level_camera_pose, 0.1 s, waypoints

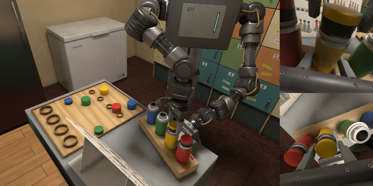R 176 601 617, 0 100 0, -35 0 94, 61. L 176 695 618, -83 37 -42, -45 0 89, 58. Base. Camera 1550, 2 57 82, 100 -3 0
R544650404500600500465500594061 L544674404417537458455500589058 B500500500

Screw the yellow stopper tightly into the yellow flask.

R544650404500600500422500563061 L544674405418537457454500589048
